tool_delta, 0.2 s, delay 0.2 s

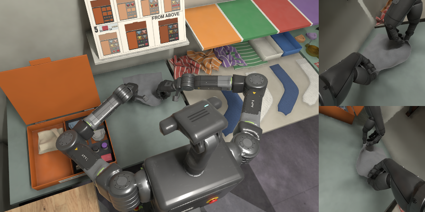R 92 1063 694, -3 100 1, -90 -3 43, 0, tips 16 41 123, 21 56 125, 5 54 124, -13 51 122, -28 53 110. L -69 1053 677, 1 100 4, -21 4 -98, 1, tips 16 -39 123, 21 -55 125, 4 -56 125, -12 -51 122, -28 -52 109. Base. Camera 1901, 6 86 51, 100 -7 0

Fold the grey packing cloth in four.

R503498481500500504500t500506498i500496499m500498499r500501500l500500500 L498515486500500501499t500494498i499505499m500502499r500499500l500499500 B500500500
